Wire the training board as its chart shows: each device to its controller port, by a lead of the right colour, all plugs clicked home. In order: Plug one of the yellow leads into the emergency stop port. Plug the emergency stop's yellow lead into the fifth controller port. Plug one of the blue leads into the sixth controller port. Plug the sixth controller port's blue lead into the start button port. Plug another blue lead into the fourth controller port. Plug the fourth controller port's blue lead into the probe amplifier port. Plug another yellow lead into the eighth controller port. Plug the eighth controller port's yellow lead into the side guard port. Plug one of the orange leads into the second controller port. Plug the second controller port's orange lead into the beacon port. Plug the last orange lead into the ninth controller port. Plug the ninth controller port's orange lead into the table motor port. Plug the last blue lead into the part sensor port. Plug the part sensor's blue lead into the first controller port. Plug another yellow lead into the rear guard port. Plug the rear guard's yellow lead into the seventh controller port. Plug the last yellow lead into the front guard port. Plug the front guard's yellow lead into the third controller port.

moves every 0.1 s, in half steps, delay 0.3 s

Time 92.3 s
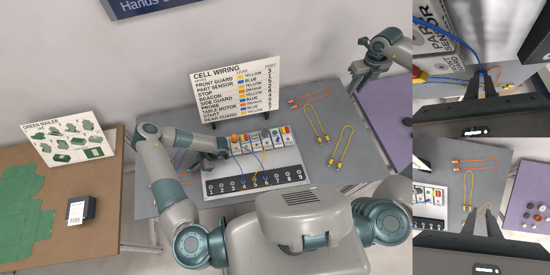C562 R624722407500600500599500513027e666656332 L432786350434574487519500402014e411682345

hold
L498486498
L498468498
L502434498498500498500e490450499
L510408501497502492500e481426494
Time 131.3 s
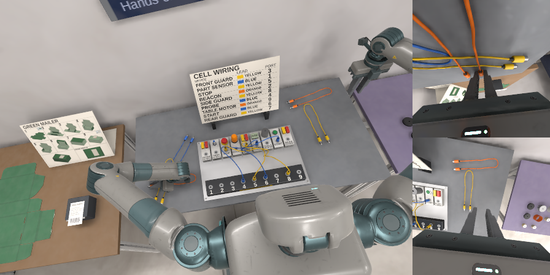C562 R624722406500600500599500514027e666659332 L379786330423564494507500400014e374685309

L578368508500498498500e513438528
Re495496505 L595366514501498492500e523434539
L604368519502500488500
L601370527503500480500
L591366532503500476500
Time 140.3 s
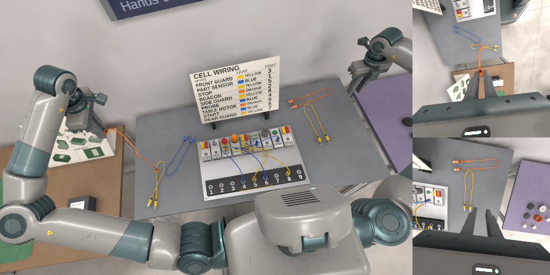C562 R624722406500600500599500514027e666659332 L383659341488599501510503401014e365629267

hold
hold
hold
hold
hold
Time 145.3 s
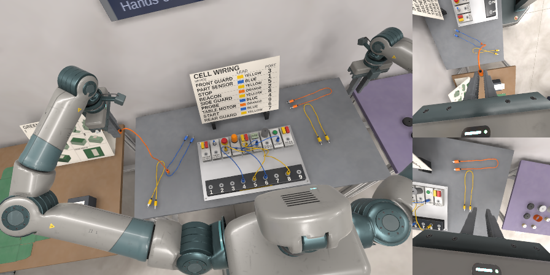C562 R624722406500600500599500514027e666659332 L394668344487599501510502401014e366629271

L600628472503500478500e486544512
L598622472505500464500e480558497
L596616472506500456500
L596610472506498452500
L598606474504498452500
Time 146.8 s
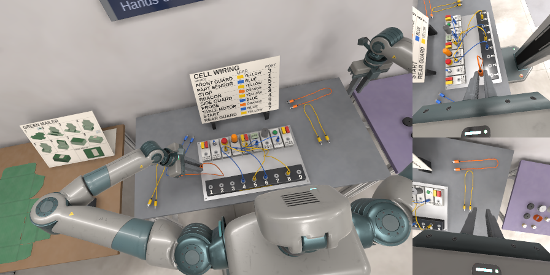C562 R624722406500600500599500514027e666659332 L457740334553584507513500401014e359660275

L531586476e512560536
L516560488e508550519
L507534495e505534509
L502518498e502522502
hold
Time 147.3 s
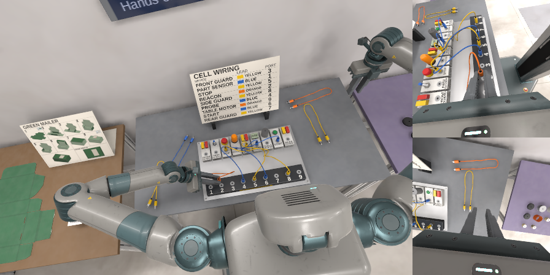C562 R624722407500600500599500514027e666659332 L472764326564577508513499401014e361674286

hold
L498500498
hold
hold
hold
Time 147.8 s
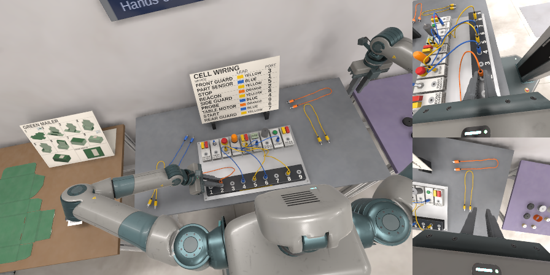C562 R624722406500600500599500514027e666659332 L473769326564577508513500401014e362679287

hold
L501506496
L501514496e500518498
L501520496
L499522496
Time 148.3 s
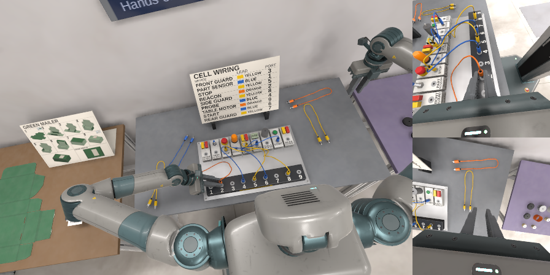C562 R624722406500600500599500514027e666659332 L473769326564577508513500401014e362679286

L498522498
L500524498
L500528498
L499530496
L499526496
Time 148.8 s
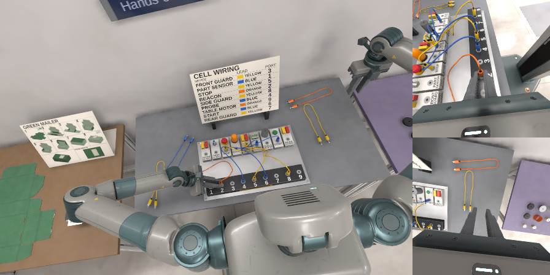C562 R624722406500600500599500514027e666659332 L472774325564577508513500401014e362682286

hold
hold
hold
hold
hold
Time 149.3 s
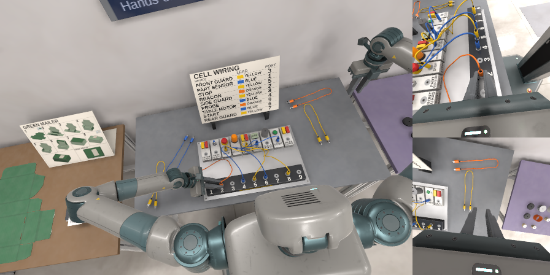C562 R624722406500600500599500514027e666659332 L473776325565576509513500401014e362684286

hold
L499508496
L499502496499500504510
L499500496
L500498498500500502500
L500496498
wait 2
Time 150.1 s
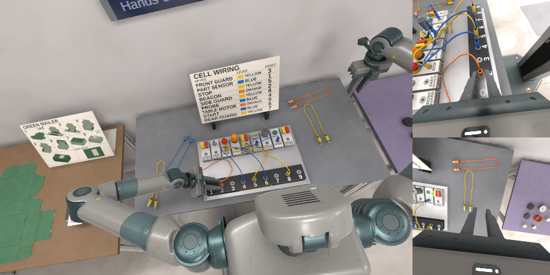C562 R624722407500600500599500514027e666659332 L472777325564576509513500401024e362684286

L498496498
L492488497
L484474498
L468448498
L455422502
L444394515495496505500
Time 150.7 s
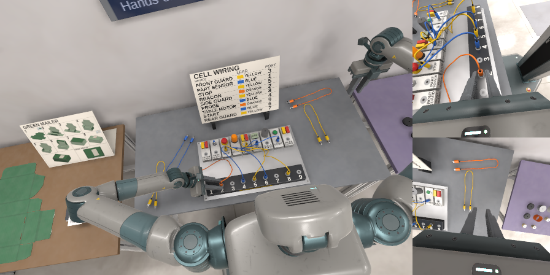C562 R624722406500600500599500514027e666659332 L472776325564577509513500401024e362684286

L440378529491490511503
L444380547481480522500
L448394558474470533500e509430539
L452412556471462541500
L456430545472456547500
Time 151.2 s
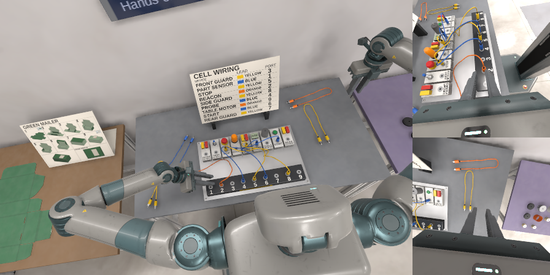C562 R624722406500600500599500514027e666659332 L463759327562578509516499401027e358675274

L457456525474454547500
L457480509478452548500
L454496500482452546500
L452502500486454545500
L451502506489462539500
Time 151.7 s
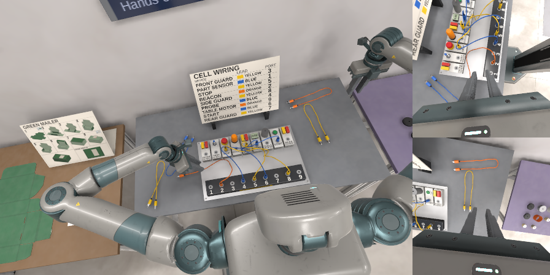C562 R624722407500600500599500514027e666659332 L452742338536593505543488410027e361661284

L454502512492470531500e530472550
L462500515495482522500
L472500515498490512500
L481500510
L487500506
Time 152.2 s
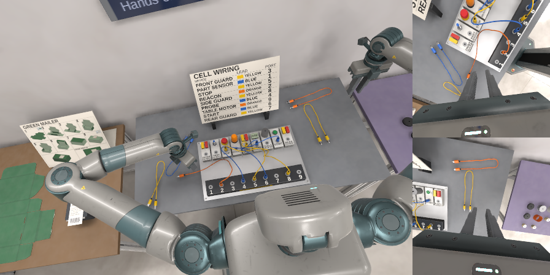C562 R624722406500600500599500514027e666659332 L442741339505600501571497429027e367653297

hold
hold
hold
L495506505500502502500
L489516511499504506500
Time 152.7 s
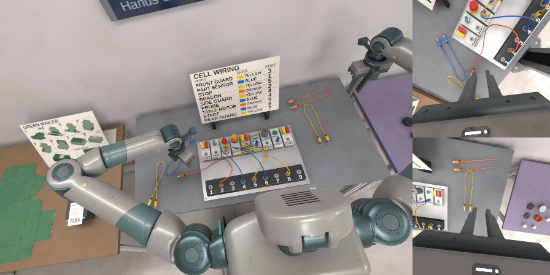C562 R624722406500600500599500514027e666659332 L438742342500600500574500433027e368652298

L486532514496514516500
L486546514490524529500
L488560513485536540500e579498621
L491568511482542548500
L489576507477546552500
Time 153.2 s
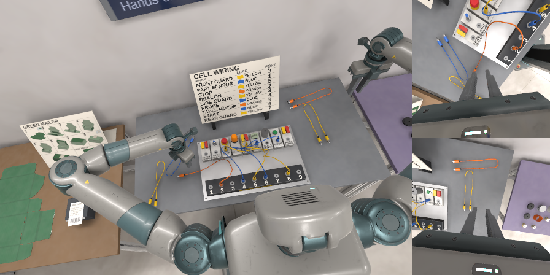C562 R624722406500600500599500514027e666659332 L436745343495600499571503429027e369653301

L490576503473546553500e612560631
L484576498469544553500e618576620
L480574495468540548500e616584602
L476568495471534541500
L474558495476526531500
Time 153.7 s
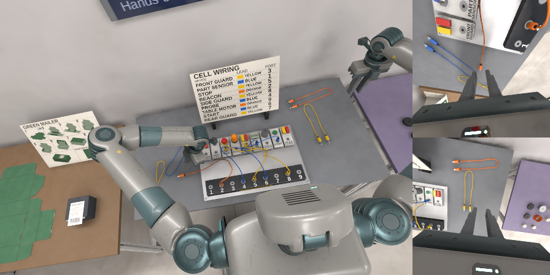C562 R624722407500600500599500514027e666659332 L434761346459590490543510410027e389656328

L475544493486514518500
L477532493
L483522494
L486512496
hold
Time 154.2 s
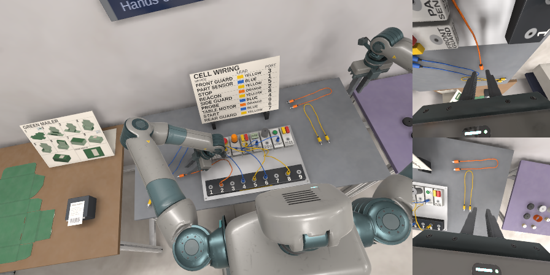C562 R624722407500600500599500514027e666659332 L429774345435574485522500403027e407670343

hold
L500500498
hold
hold
L487514494500502500500
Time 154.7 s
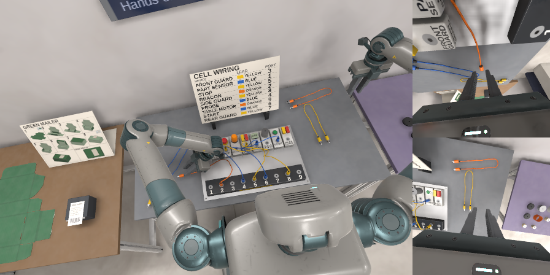C562 R624722406500600500599500514027e666659332 L427776345435574485522500402027e406672342

L475528491e478530485
L461540487e463548473
L455544486
L461540487
L469532490
L482520496
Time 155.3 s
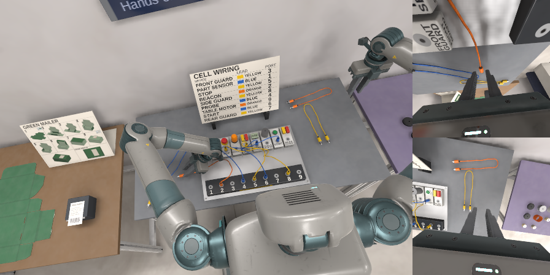C562 R624722406500600500599500514027e666659332 L425780344435574486521500402027e403676340

L492512497
L498506498
L498504498500500500473
hold
hold
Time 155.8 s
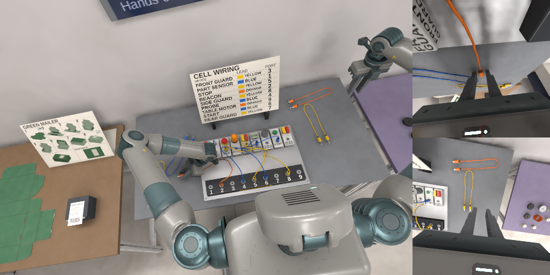C562 R624722406500600500599500514027e666659332 L419786342435574486521500402027e400681337

hold
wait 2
L498488498
L498468498
L502434500501500496500
L508404501501500490500
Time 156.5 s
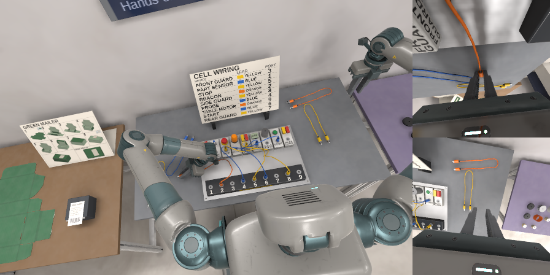C562 R624722406500600500599500514027e666659332 L419786342434574485521500402014e400681337

L521386507503500474500
L533384512505500458500
L552398521507500446500
L569414529508502440500e435438427
L586432535508502438500e449460439
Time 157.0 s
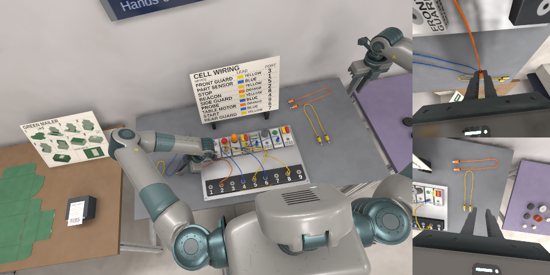C562 R624722407500600500599500514027e666659332 L420772343439578487521500402014e394671334

L598444541510502437500e456480446
L603456543510502437500e465500457
L605464546510502437500e467510461
L607470546510502435500e476522471
L609474546512502435500
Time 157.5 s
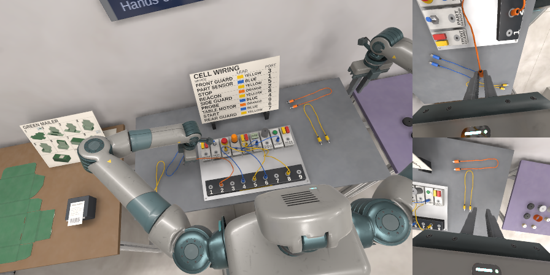C562 R624722406500600500599500514027e666659332 L435755349476597492519497402014e381658319

L609474546512502435500
L609476546512500435500
L609478546512500435500
L611480546514500437500e496558498
L611488546514500437500
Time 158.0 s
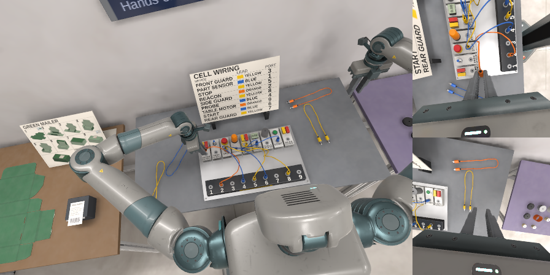C562 R624722406500600500599500514027e666659332 L458748359521598499515496401014e375662313

L607504546514500439500
L594548538513500449500
L575592530509500465500
L552616517505498480500
L533612506e532576520
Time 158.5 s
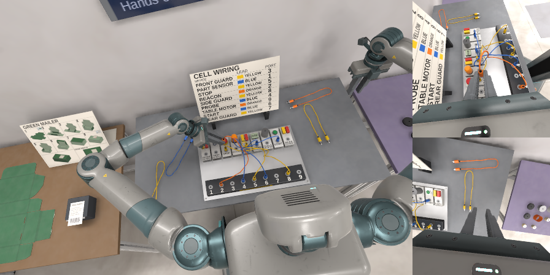C562 R624722406500600500599500514027e666659332 L482744369562578507513498401014e375675312

L518588500e523550513
L510560497e519530512
L504536497502500500500
L502520496
hold
